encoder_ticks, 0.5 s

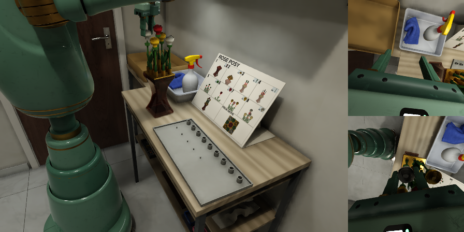R joints 100 14 -89 93 135 -106 -2, 414 8 1189, -5 10 -99, 91 42 0, 37. L joints 84 48 -75 94 101 -98 68, 566 261 1162, 38 -4 -93, -12 -99 0, 70. Torso joints 458. Base. Camera -7 -906 1393, 45 72 -53, 85 -52 1
3188,2210,1036,3112,3582,846,2028,37,3001,2589,1200,3119,3195,931,2827,70,458,0,0,2048

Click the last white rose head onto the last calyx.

3170,2212,1032,3116,3558,858,2023,27,3001,2589,1200,3119,3195,931,2827,70,458,0,0,2048
